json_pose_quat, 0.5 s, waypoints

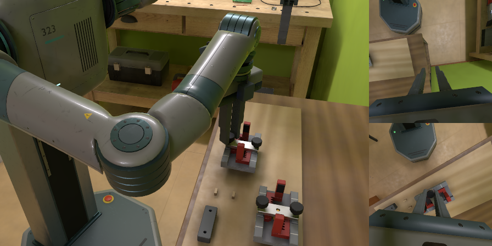R 512 98 85, 0 0 -100, 37 93 0, 24. L 491 501 187, 0 0 -100, -29 96 0, 33. Base. Camera 767 -527 608, -42 69 -59, 85 52 -1
{"right": {"position": [0.512, 0.098, 0.085], "rotation": [0.001, -0.186, -0.982, 0.000], "gripper": 0.024}, "left": {"position": [0.491, 0.501, 0.187], "rotation": [0.002, 0.148, -0.989, 0.002], "gripper": 0.033}, "base": [0.000, 0.000, 0.000]}

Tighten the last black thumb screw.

{"right": {"position": [0.513, 0.098, 0.085], "rotation": [-0.001, -0.515, -0.857, 0.001], "gripper": 0.022}, "left": {"position": [0.491, 0.500, 0.186], "rotation": [0.001, 0.146, -0.989, -0.001]}}
